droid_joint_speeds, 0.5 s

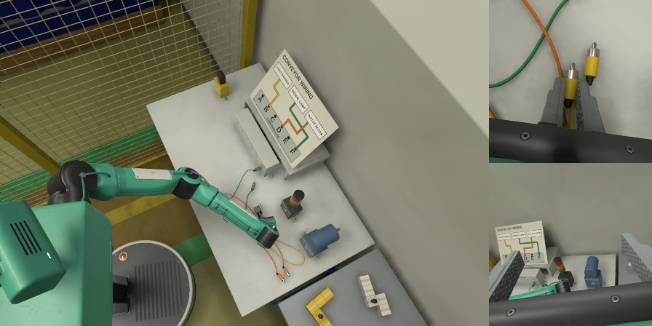R joints 47 46 8 142 -108 82 32, 465 -247 659, 81 57 -15, 56 -82 -11, 110. L joints 47 10 -64 57 21 -103 132, 650 195 19, -1 57 -82, 100 2 1, 13. Torso joints 780. Base. Camera 468 -140 1460, 10 38 -92, 99 -16 5

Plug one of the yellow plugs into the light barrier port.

[0.00, 0.00, 0.00, 0.00, 0.00, 0.00, 0.00, 0.00, -0.02, 0.14, 0.06, 0.37, 0.02, -0.24, 0.02, 1.00, 0.000, 0.000, 0.000, 0.000]
